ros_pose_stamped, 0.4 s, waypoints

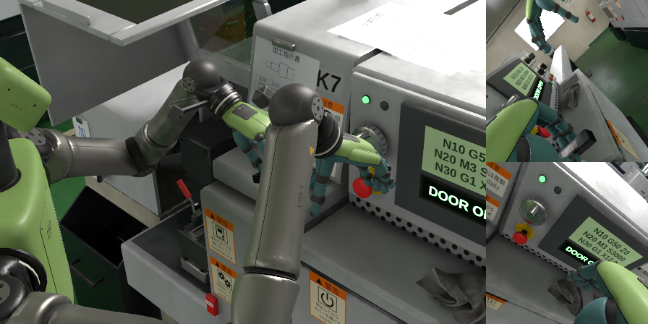R 580 -117 1274, 0 0 -100, 92 40 0, 96, tips 15 -12 123, 21 106 124, 4 106 125, -13 107 122, -28 104 102. L 513 142 1170, 27 -22 -94, -52 78 -34, 10, tips 16 -34 124, 23 -60 125, 7 -60 125, -10 -43 56, -22 -42 51. Camera 278 -991 1934, 14 83 -54, 98 -20 -6
right_pose: {position: {x: 0.5800, y: -0.1169, z: 1.2738}, orientation: {x: -0.547, y: -0.837, z: -0.001, w: 0.001}}
right_gripper: {position: 0.0960}
right_thumb: {thumb_x: 0.0150, thumb_y: -0.0120, thumb_z: 0.1231}
right_index: {index_x: 0.0211, index_y: 0.1056, index_z: 0.1242}
right_middle: {middle_x: 0.0040, middle_y: 0.1062, middle_z: 0.1253}
right_ring: {ring_x: -0.0125, ring_y: 0.1067, ring_z: 0.1216}
right_little: {little_x: -0.0282, little_y: 0.1044, little_z: 0.1022}
left_pose: {position: {x: 0.5131, y: 0.1420, z: 1.1702}, orientation: {x: -0.293, y: 0.939, z: -0.150, w: 0.097}}
left_gripper: {position: 0.0105}
left_thumb: {thumb_x: 0.0159, thumb_y: -0.0344, thumb_z: 0.1243}
left_index: {index_x: 0.0234, index_y: -0.0599, index_z: 0.1254}
left_middle: {middle_x: 0.0073, middle_y: -0.0599, middle_z: 0.1252}
left_ring: {ring_x: -0.0100, ring_y: -0.0429, ring_z: 0.0558}
left_little: {little_x: -0.0218, little_y: -0.0417, little_z: 0.0512}

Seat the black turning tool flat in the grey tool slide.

right_pose: {position: {x: 0.5799, y: -0.1167, z: 1.2740}, orientation: {x: -0.547, y: -0.837, z: 0.000, w: 0.000}}
left_pose: {position: {x: 0.4509, y: 0.2743, z: 1.1728}, orientation: {x: -0.274, y: 0.935, z: -0.192, w: 0.117}}
left_gripper: {position: 0.0000}
left_thumb: {thumb_x: 0.0183, thumb_y: -0.0576, thumb_z: 0.1153}
left_index: {index_x: 0.0214, index_y: -0.0480, index_z: 0.1212}
left_middle: {middle_x: 0.0056, middle_y: -0.0491, middle_z: 0.1204}
left_ring: {ring_x: -0.0103, ring_y: -0.0427, ring_z: 0.0557}
left_little: {little_x: -0.0212, little_y: -0.0408, little_z: 0.0520}
